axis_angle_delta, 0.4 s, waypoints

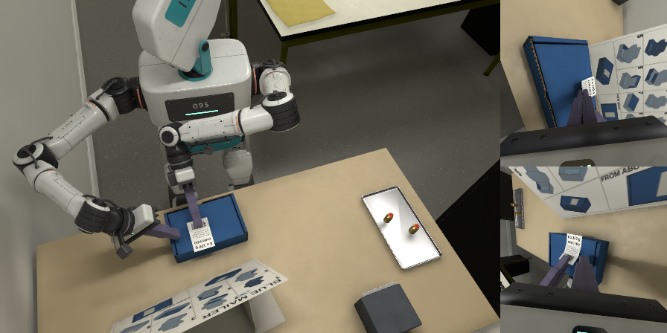R 484 -126 103, -8 58 -81, 9 -81 -59, 0. L 452 -60 92, 70 10 -71, 70 10 71, 0. Base. Camera 913 -9 1057, -54 12 -84, 19 98 2

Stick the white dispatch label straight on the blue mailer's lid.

right position: 0.6 1.1 -2.6; rotation: 0.78 -0.10 0.62 3.2
left position: 0.0 0.0 0.1; rotation: -0.24 0.46 0.85 0.6
base: 0.0 0.0 0.0
